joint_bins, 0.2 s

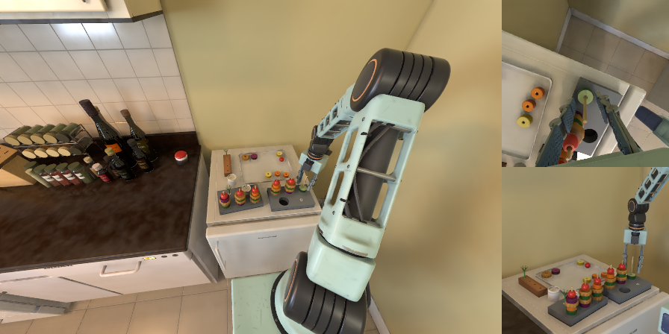R joints 32 38 11 105 -11 38 38, 477 -194 82, 0 0 -100, -80 -61 0, 46. Torso joints 430. Base. Camera 0 125 718, 69 -8 -72, -12 -99 0

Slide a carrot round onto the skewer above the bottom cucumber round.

130 114 130 125 133 145 124 85 128 128 128 128
